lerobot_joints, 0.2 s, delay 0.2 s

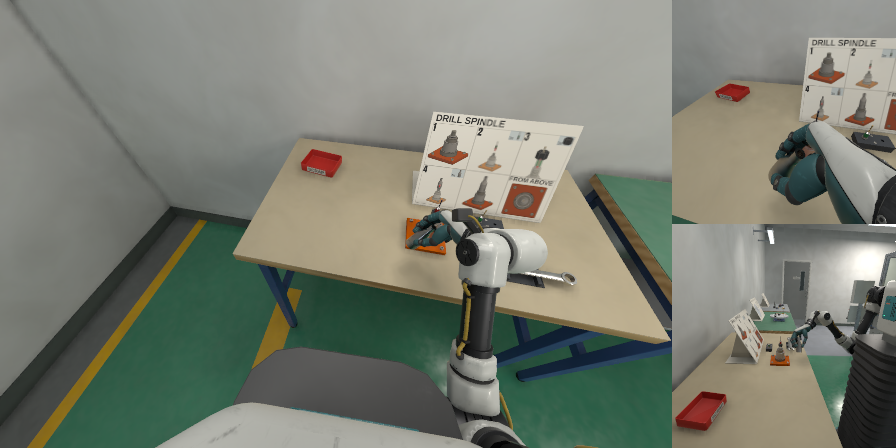R joints 8 6 129 26 -88 34, 460 -149 133, 10 59 -80, 99 -17 0, 22, tips 16 29 124, 23 62 125, 4 69 125, -10 43 56, -22 42 51. Torso joints 391. Base. Camera 74 7 628, 62 9 -78, 14 -99 0
{"j1.pos": 7.8, "j2.pos": 5.7, "j3.pos": 128.8, "j4.pos": 25.9, "j5.pos": -88.0, "j6.pos": 34.4, "grip.pos": 23, "thumb_x.pos": 15.6, "thumb_y.pos": 28.7, "thumb_z.pos": 123.5, "index_x.pos": 23.2, "index_y.pos": 62.5, "index_z.pos": 124.6, "middle_x.pos": 4.4, "middle_y.pos": 68.5, "middle_z.pos": 125.3, "ring_x.pos": -10.1, "ring_y.pos": 43.2, "ring_z.pos": 55.8, "little_x.pos": -21.8, "little_y.pos": 41.6, "little_z.pos": 50.8, "t1.pos": 391.1, "forward.pos": 0.0, "left.pos": 0.0, "turn_left.pos": 0.0}

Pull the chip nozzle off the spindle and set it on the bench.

{"j1.pos": 1.0, "j2.pos": 4.4, "j3.pos": 120.6, "j4.pos": 25.2, "j5.pos": -74.6, "j6.pos": 27.4, "grip.pos": 7, "thumb_x.pos": 16.9, "thumb_y.pos": 57.6, "thumb_z.pos": 112.5, "index_x.pos": 21.5, "index_y.pos": 52.0, "index_z.pos": 121.2, "middle_x.pos": 5.0, "middle_y.pos": 50.2, "middle_z.pos": 117.9, "ring_x.pos": -10.2, "ring_y.pos": 43.4, "ring_z.pos": 55.5, "little_x.pos": -21.4, "little_y.pos": 41.6, "little_z.pos": 50.9, "t1.pos": 391.2, "forward.pos": 0.0, "left.pos": 0.1, "turn_left.pos": 0.0}
